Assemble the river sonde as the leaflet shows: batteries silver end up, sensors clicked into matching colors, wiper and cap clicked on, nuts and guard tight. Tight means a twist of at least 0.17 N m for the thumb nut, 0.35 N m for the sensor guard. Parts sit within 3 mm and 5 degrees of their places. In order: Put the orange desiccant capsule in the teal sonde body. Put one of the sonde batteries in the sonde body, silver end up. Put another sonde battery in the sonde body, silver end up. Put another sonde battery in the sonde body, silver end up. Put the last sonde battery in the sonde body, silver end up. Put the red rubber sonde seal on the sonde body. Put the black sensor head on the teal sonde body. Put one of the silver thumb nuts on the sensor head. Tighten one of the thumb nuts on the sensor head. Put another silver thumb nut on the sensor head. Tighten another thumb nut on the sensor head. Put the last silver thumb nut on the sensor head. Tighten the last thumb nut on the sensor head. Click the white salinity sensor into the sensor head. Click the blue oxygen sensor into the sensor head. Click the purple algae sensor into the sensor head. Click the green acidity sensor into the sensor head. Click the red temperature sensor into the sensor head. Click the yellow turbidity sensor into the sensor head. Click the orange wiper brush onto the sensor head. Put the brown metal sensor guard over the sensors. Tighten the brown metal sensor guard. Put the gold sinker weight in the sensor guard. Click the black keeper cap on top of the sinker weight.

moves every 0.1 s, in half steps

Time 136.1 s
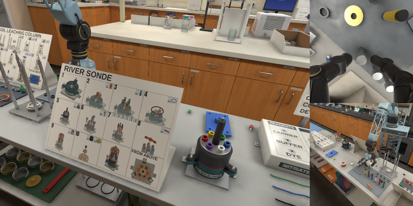C530 R430597433500600500591500541036t500469675i530624657m500529678r470625657e411428378

R500500500
hold
Rt500503500m500497500
Rt500504500m500495500
Rm500495500
Rt500504500m500495500
Rt500504500m500495500
Rt500504500m500495500
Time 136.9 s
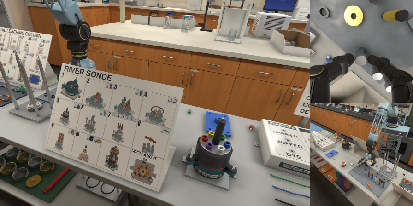C530 R430597433500600500591500541024t500474675i530624657m500522678r470625657e411428378

Rt500504500m500495500
Rt500499500m500499499
Rt500503499i500498502m500492497r500497502
Rt500508497i500493506m500486494r500493506
Rt500511496m500483494r500492506
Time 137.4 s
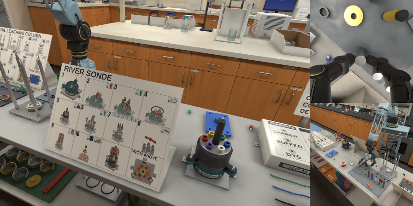C530 R430597433500600500591500541019t500476675i530620661m500519677r470620661e411428378

Ri500492506m500485494r500492506
Rt500511496i500492506r500492506
Ri500492506r500492505
Ri500492505r500492505
Ri500492505r500492505
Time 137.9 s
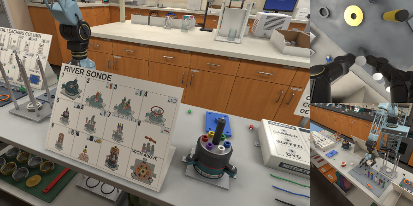C530 R430597433500600500591500541019t500476675i530608670m500518677r470608669e411428378

Ri500492505r500492505
R500492500i500492504r500492504
R500478500r500492504
R500458500i500496502r500493504
R502442501i500495502
